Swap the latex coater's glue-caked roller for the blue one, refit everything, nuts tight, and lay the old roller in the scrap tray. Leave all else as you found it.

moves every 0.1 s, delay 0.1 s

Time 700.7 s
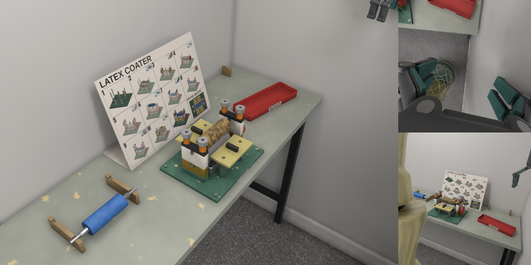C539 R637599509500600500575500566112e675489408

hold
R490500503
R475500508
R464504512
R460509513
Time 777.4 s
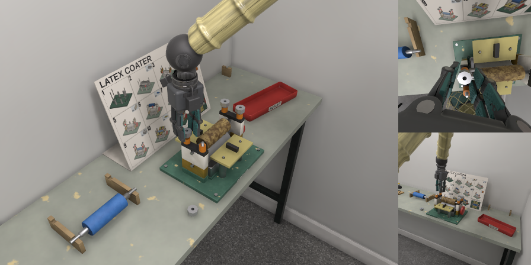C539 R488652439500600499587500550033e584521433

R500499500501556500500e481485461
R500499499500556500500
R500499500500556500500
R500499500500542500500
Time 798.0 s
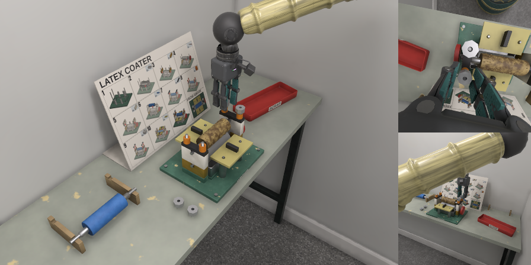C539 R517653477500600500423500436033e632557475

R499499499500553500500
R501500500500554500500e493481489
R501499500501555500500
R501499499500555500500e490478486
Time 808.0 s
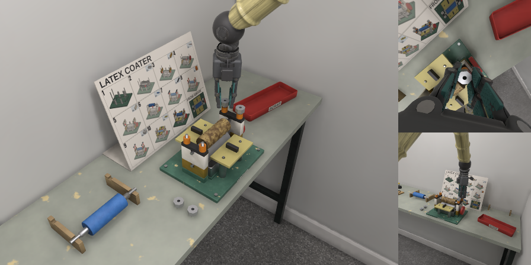C539 R517652476500600501600500507024e595515431

R499500499499443500500e532519537
R500501499499443500500
R500501499499443500500e530524536
R500501499499443500500
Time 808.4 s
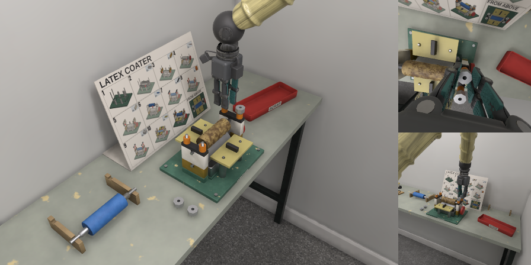C539 R517652476500600501560499580024e608522445

R499501499499443500500e526528533
R499501499499443500500
R500501499499443500500e521530528
R500501499499442500500
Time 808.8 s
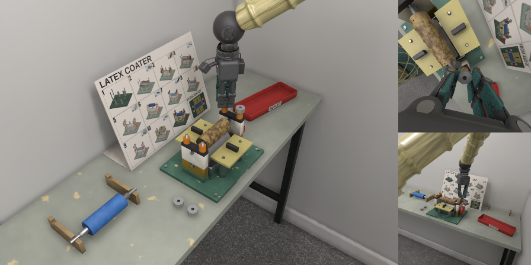C539 R517652476500600501480499598024e619532458

R500501499499442500500e517529523
R500501499499444500500
R499501499499445499500e512527519
R499501499499445499500
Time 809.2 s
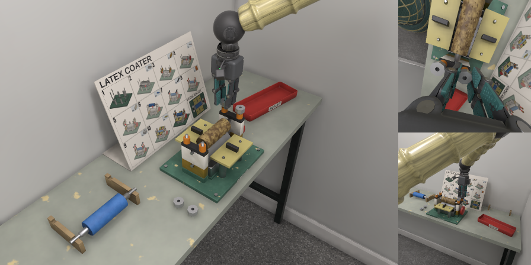C539 R517652477500600501413499550024e626543467

R500501499499445500500
R500501499499446500500e509522513
R499501498500446500500
R499501498499445500500e505520510
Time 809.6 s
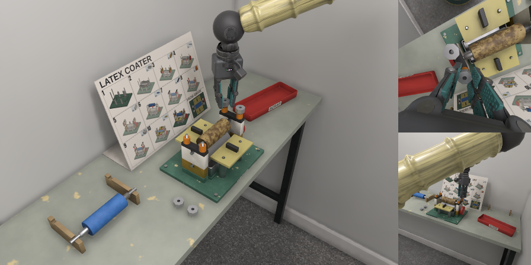C539 R517652477500600500404500472024e630553473

R499501498499445499500
R499502498500452500500e504516508
R499502498500473500500
R499502498500491500500
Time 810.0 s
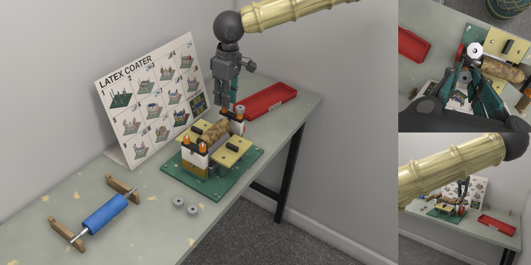C539 R517652477500600500447500415024e633560477

hold
hold
R499502498500501500514
R499502498500506500509
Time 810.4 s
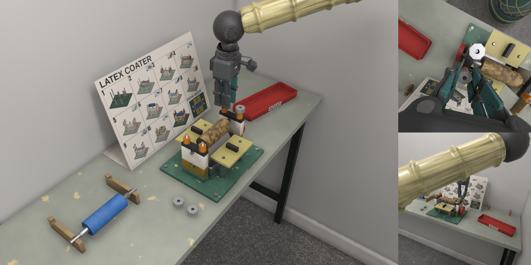C539 R517652477500600500450500414024e633560477

R499501499500525500500
R501499500500544500500e498489494
R501498500500552500500
R501499499500554500500e496485492
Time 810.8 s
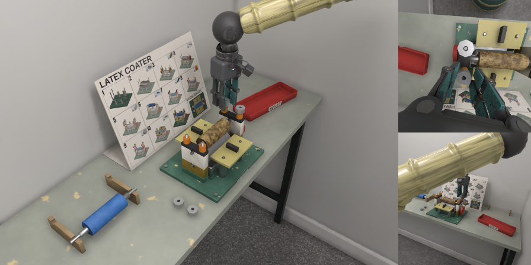C539 R517653476500600500417500445033e632558476

R500499499500554500500
R500500499500554500500
R500499499501554500500e492479488
R500498499501554500500
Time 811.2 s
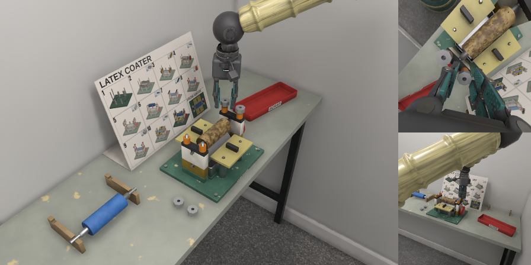C539 R517653476500600499401500512033e629550472

R500499499500555500500
R500499500500556500500e487477483
R500499499500556500500
R500499499500556500500e484475479
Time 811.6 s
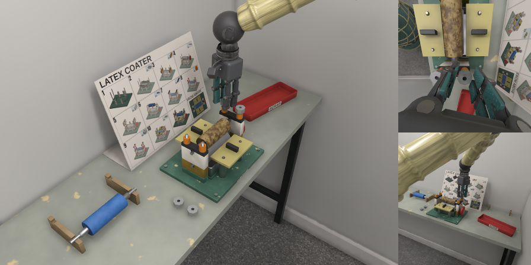C539 R517652476500600500442500581033e624540465

R499499499501557500500
R499499499501557500500e479475474
R500499499500556500500
R501499500500556500500
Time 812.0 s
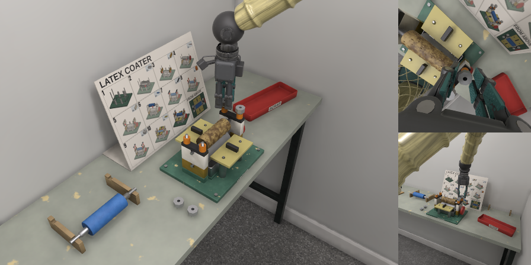C539 R517652476500600500533500594033e616529455

R500499500500557500500e474477469
R499499499500557500500
R500499499501556500500e471482467
R500499499501556500500
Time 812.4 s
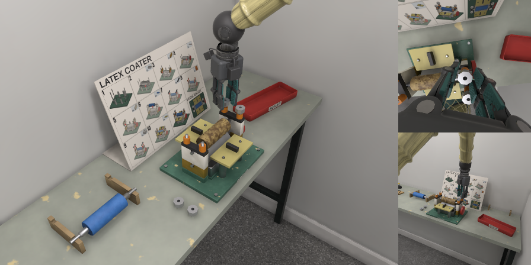C539 R517652476500600500593500537033e605520442

R500499499500556500500
R500499500500556500500e469489466
R500499500500542500500
R499499499500519500500
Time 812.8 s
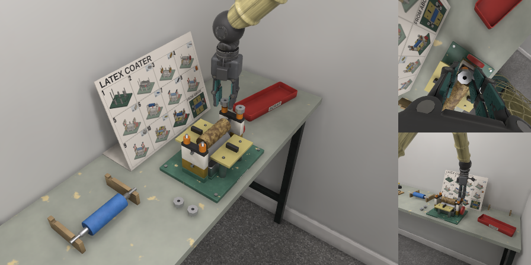C539 R517652476500600500590500457033e591514427

hold
R500500500
hold
hold
R500499499501498500466
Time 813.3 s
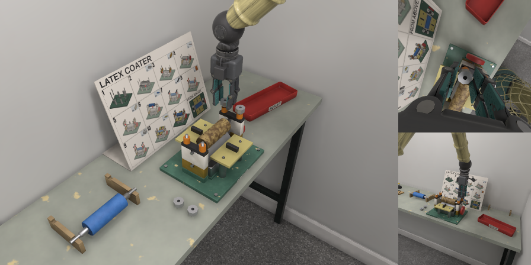C539 R517652476500600500586500449033e588513424

R501500500500493500500
R501500500500474500500
R500500499500455500500e528508529
R499500499500445500500
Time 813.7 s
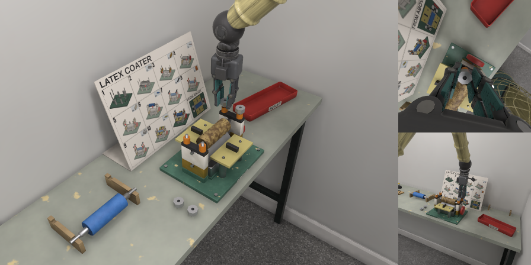C539 R517652476500600500594500465025e591513426

R499500499499443500500
R499500499499443500500e532518538
R499500499499443500500
R499501499499443500500e529524536
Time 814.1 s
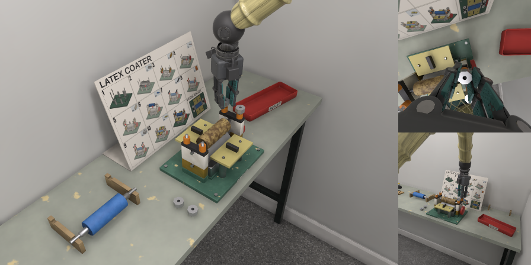C539 R517652476500600501589500546024e604519441

R499501499499443500500
R500501499499442500500e527528533
R500501499499443500500
R499501499499443500500e522529529
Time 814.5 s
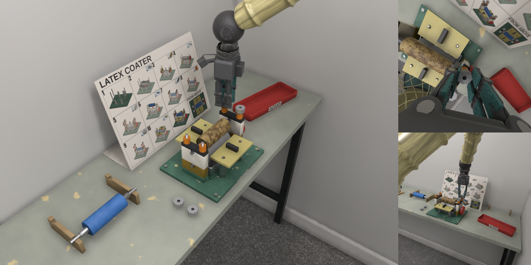C539 R517652476500600500524500597024e616529454

R499501499499443500500
R499501499499443500500e518529524
R500501499499443500500
R500501499499444500500e514528519
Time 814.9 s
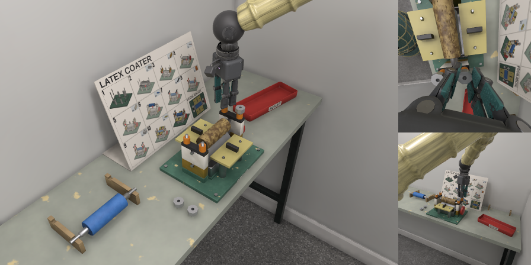C539 R517652477500600501443500582024e624540465

R499501499499445500500
R499501499499445500500e510524515
R499501499499445499500
R500501499499446499500e507521512
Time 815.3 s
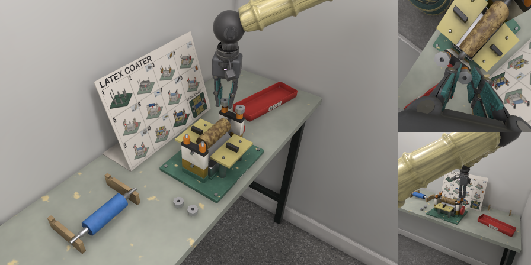C539 R517652477500600500401500514024e629550472

R499501498500446500500
R499501498500446500500e506519510
R499501498500447499500
R499501498499460500500
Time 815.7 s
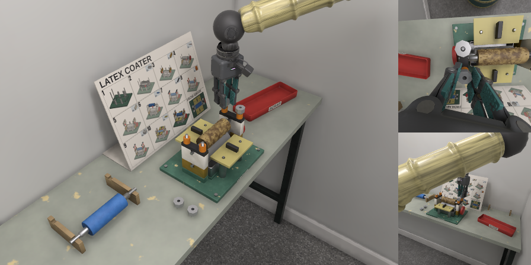C539 R517652477500600500416500446024e632558476

R499502498499480500500
hold
hold
R499502498500502500515
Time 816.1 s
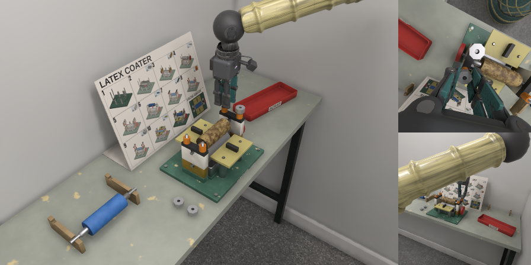C539 R517652477500600500450500414024e633561477

R499502498500506500509
R499501499500524500500e498497498
R501499500500542500500
R502499500500551500500
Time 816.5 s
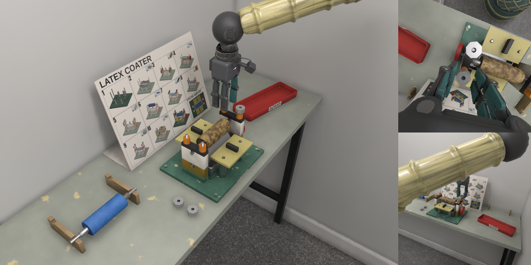C539 R517652476500600500443500418039e632560477

R501499499500553500500e496484492
R499499499500554501504
R499499499500554500500
R500499500500554500500e492481489
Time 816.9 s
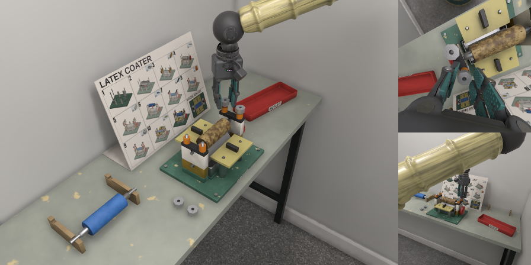C539 R517652476500600500400500490033e630553473

R500499499500554500500
R501500499500554500500e490479486
R500499499501555500500
R499499499501556500500e486475482
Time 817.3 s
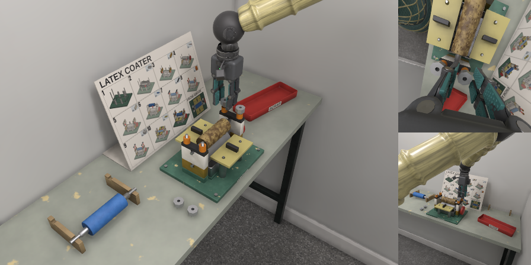C539 R517652477500600499425500566033e626544468

R499498499500557500500
R500499500500557500500
R500499500500556500500e481475475
R500499499500556500500
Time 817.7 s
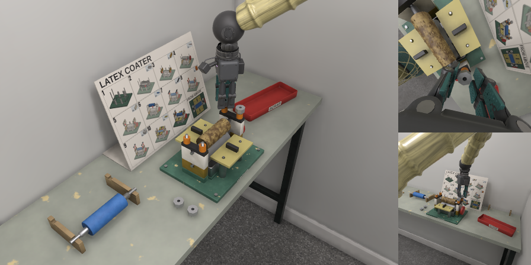C539 R517652476500600500500500600033e619533459

R501499499500557500500e477476472
R500499499501557500500
R500499499501556500500e473479468
R500499499500556500500
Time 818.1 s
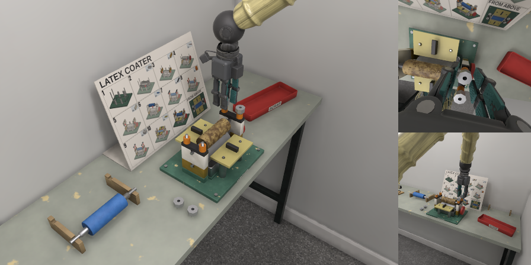C539 R517652476500600500575500566033e609522446

R501499500500557500500
R500499500500556500500e469485466
R499499499500556500500
R500499499500544500500e476492474
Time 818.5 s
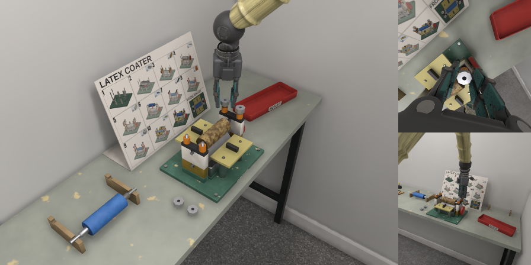C539 R517652476500600500599500487033e596515432

R499499499501521500500
hold
hold
hold
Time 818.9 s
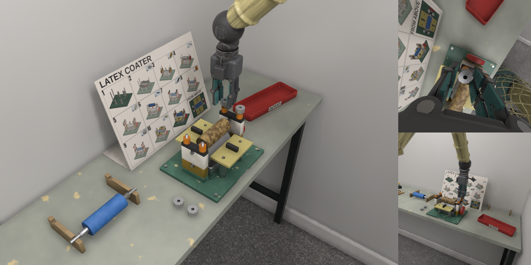C539 R517652476500600500586500449033e589513425

R500499499500498500466
R500500499500493500500
R501500500500474500500
R501500500499455500500e528510531
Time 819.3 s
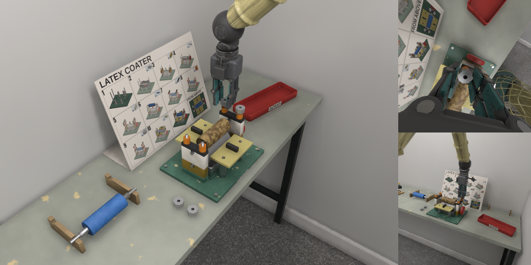C539 R517652476500600500588500453027e590513425

R500500499499445500500
R499501499500443500500e532517537
R499501499500442500500
R500501499499442500500
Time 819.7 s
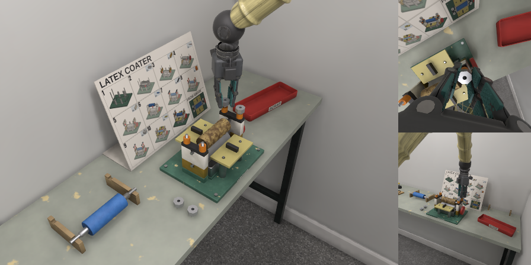C539 R517652476500600501597500526024e602518438

R500501499499443500500e529524536
R499501499499443500500
R499501499499443500500e525529532
R499501499499443500500
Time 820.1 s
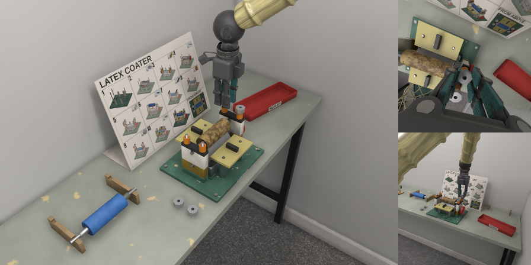C539 R517652476500600500544500590024e614526452

R499501499499443500500e521530528
R499501499499443500500
R499501499499442500500e517529524
R499501499499443500500
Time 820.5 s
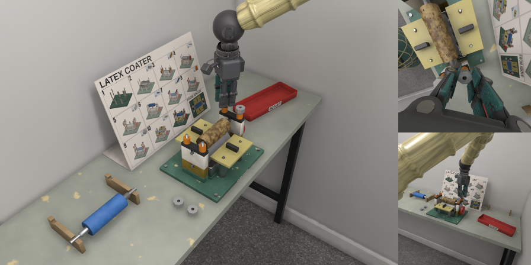C539 R517651477500600500472500596024e623538463

R499501499499444500500e513527519
R499501499499445500500
R500500499499445500500e510524514
R499500499499445500500
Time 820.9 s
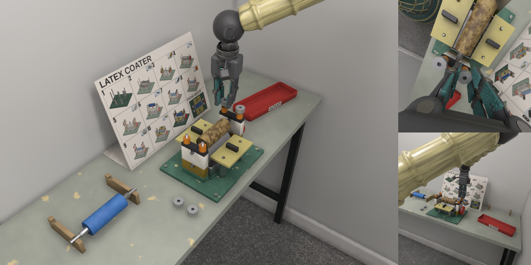C539 R517651477500600500406500534024e629548471

R500500499499445500500e507521511
R499499499500446500500
R500499499500447500500e505518509
R500499499500447499500
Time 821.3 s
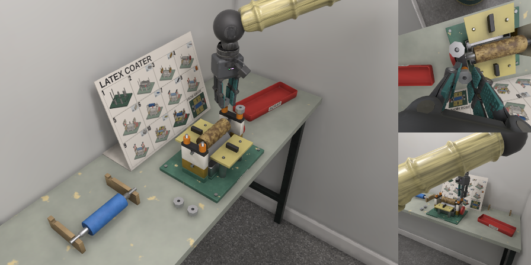C539 R517651477500600500411500455024e632556475

R500499499500460500500
R499499499500481500500
R500499499500495500500
hold
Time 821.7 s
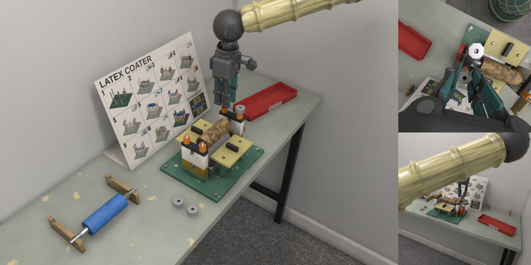C539 R517651477500600500449500414024e633561477

hold
R500486499500504500500e503498500
R498475496500510500500e502492497
R491477486500523500500e492482491
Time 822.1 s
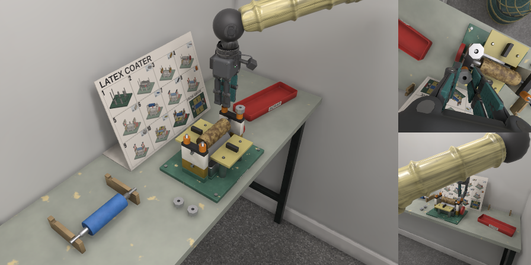C539 R517649477500600500448500415024e634560477

R483487475500536500500e479476486
R476494468500542500500e471473483
R475498465500543500500e467473481
R475500464500543500500e465473479
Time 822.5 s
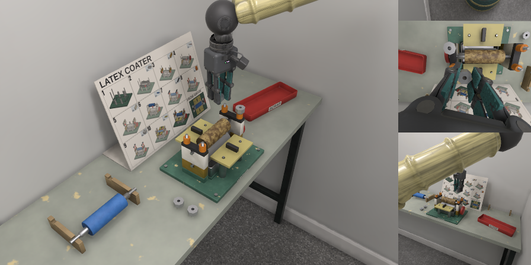C539 R511642468500600500415500448024e626551472

R474501463500543501500e464474477
R474502463500543501500e463475474
R474504463500543500500e462476471
R473506463500542500500
